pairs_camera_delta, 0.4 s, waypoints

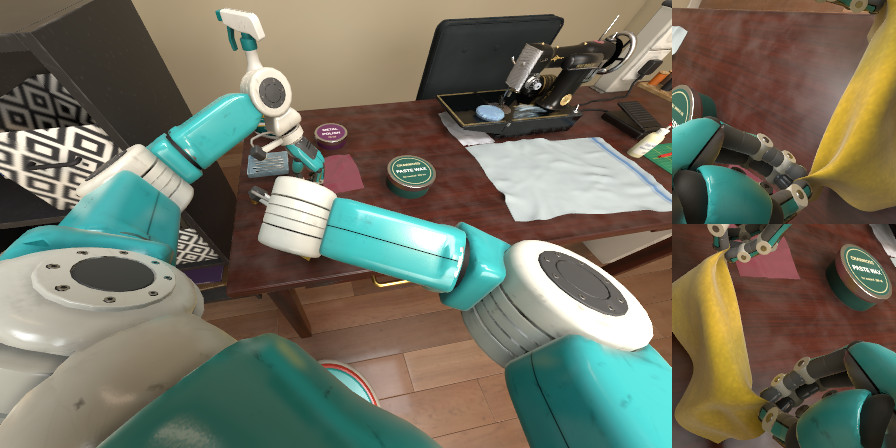R -35 20 362, -32 51 80, 64 -50 58, 0, tips 10 30 80, 14 38 82, 3 38 82, -8 34 80, -18 35 72. L -59 -73 429, -24 60 76, -96 -25 -10, 0, tips 10 -29 80, 13 -38 82, 3 -38 82, -8 -34 80, -18 -35 72. Camera 1136, 0 -58 -81

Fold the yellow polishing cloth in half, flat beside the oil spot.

R: position x=+25 y=+4 z=+16 rotation rx=-8.5 ry=-1.8 rz=+8.7 thumb thumb_x=+1 thumb_y=+5 thumb_z=-2 index index_x=+0 index_y=-5 index_z=-2 middle middle_x=+0 middle_y=+0 middle_z=+0 ring ring_x=+0 ring_y=-1 ring_z=+0 little little_x=+0 little_y=+1 little_z=+0 | L: position x=+27 y=+4 z=+17 rotation rx=-2.6 ry=-8.7 rz=+5.7 thumb thumb_x=+0 thumb_y=-5 thumb_z=-2 index index_x=+0 index_y=+5 index_z=-2 middle middle_x=+0 middle_y=+1 middle_z=+0 ring ring_x=+0 ring_y=+0 ring_z=+0 little little_x=+0 little_y=+0 little_z=+0
